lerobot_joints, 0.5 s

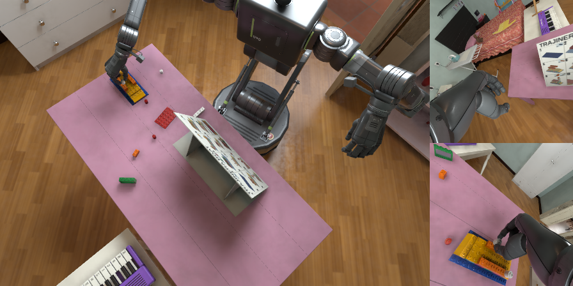R joints 100 83 -108 102 60 -48 48, 488 -481 104, 0 0 -100, 96 -27 0, 5, tips 15 31 124, 16 57 126, 7 44 65, -10 41 58, -21 41 53. L joints 93 79 -38 112 81 -109 39, 390 428 409, 0 0 -100, -97 -25 0, 26, tips 15 -26 124, 21 -67 126, 4 -67 125, -12 -68 122, -28 -70 109. Torso joints 220. Base. Camera 894 245 1223, -32 -18 -93, -54 84 3
{"right_j1.pos": 100.1, "right_j2.pos": 83.3, "right_j3.pos": -107.6, "right_j4.pos": 102.4, "right_j5.pos": 59.8, "right_j6.pos": -48.0, "right_j7.pos": 48.5, "right_grip.pos": 5, "right_thumb_x.pos": 15.2, "right_thumb_y.pos": 31.1, "right_thumb_z.pos": 124.2, "right_index_x.pos": 15.8, "right_index_y.pos": 57.4, "right_index_z.pos": 125.7, "right_middle_x.pos": 6.7, "right_middle_y.pos": 44.2, "right_middle_z.pos": 65.4, "right_ring_x.pos": -10.0, "right_ring_y.pos": 41.5, "right_ring_z.pos": 58.3, "right_little_x.pos": -21.4, "right_little_y.pos": 40.9, "right_little_z.pos": 52.6, "left_j1.pos": 93.1, "left_j2.pos": 79.5, "left_j3.pos": -38.0, "left_j4.pos": 112.0, "left_j5.pos": 80.9, "left_j6.pos": -108.6, "left_j7.pos": 38.8, "left_grip.pos": 27, "left_thumb_x.pos": 15.1, "left_thumb_y.pos": -26.3, "left_thumb_z.pos": 124.4, "left_index_x.pos": 20.9, "left_index_y.pos": -67.0, "left_index_z.pos": 125.6, "left_middle_x.pos": 4.1, "left_middle_y.pos": -67.3, "left_middle_z.pos": 124.9, "left_ring_x.pos": -12.4, "left_ring_y.pos": -68.3, "left_ring_z.pos": 121.6, "left_little_x.pos": -27.6, "left_little_y.pos": -70.2, "left_little_z.pos": 109.1, "t1.pos": 219.9, "forward.pos": 0.0, "left.pos": 0.0, "turn_left.pos": 0.0}

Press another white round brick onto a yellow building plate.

{"right_j1.pos": 99.7, "right_j2.pos": 83.1, "right_j3.pos": -107.7, "right_j4.pos": 102.4, "right_j5.pos": 59.3, "right_j6.pos": -47.7, "right_j7.pos": 49.0, "right_grip.pos": 0, "right_thumb_x.pos": 16.0, "right_thumb_y.pos": 38.5, "right_thumb_z.pos": 122.4, "right_index_x.pos": 16.7, "right_index_y.pos": 51.0, "right_index_z.pos": 123.4, "right_middle_x.pos": 6.6, "right_middle_y.pos": 44.1, "right_middle_z.pos": 65.8, "right_ring_x.pos": -10.1, "right_ring_y.pos": 41.6, "right_ring_z.pos": 58.1, "right_little_x.pos": -21.0, "right_little_y.pos": 40.5, "right_little_z.pos": 53.1, "left_j1.pos": 93.1, "left_j2.pos": 79.5, "left_j3.pos": -38.0, "left_j4.pos": 112.0, "left_j5.pos": 80.9, "left_j6.pos": -108.6, "left_j7.pos": 38.8, "left_grip.pos": 27, "left_thumb_x.pos": 15.1, "left_thumb_y.pos": -26.4, "left_thumb_z.pos": 124.4, "left_index_x.pos": 20.9, "left_index_y.pos": -67.1, "left_index_z.pos": 125.6, "left_middle_x.pos": 4.1, "left_middle_y.pos": -66.8, "left_middle_z.pos": 125.4, "left_ring_x.pos": -12.5, "left_ring_y.pos": -69.0, "left_ring_z.pos": 121.7, "left_little_x.pos": -27.5, "left_little_y.pos": -70.0, "left_little_z.pos": 109.1, "t1.pos": 219.9, "forward.pos": -0.1, "left.pos": 0.0, "turn_left.pos": 0.0}
